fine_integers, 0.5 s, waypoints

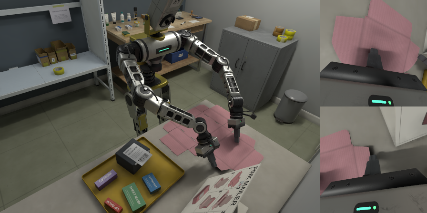R 678 -163 889, 55 5 -83, -2 -100 -7, 0. L 659 71 878, 48 -30 -82, -1 -94 34, 0. Base. Camera 927 -754 1684, -58 53 -62, 65 76 4
67838,-16280,88878,-29457,559,-8812,0,65869,7111,87801,27141,1136,6923,0,0,0,0

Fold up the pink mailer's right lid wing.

68035,-11998,91254,-27157,1333,-8150,19,65816,7074,87069,27225,1033,6704,4,4,9,-3
